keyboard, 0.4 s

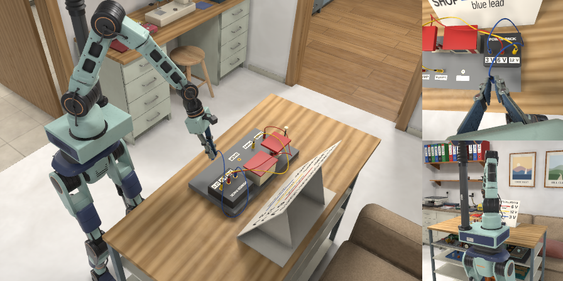R 10 1052 1117, 32 93 -14, -42 0 -91, 11. Base. Camera 1201, 0 66 75, 100 -1 0

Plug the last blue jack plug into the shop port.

> d36 f20 w42 k3 e5 l7 x5
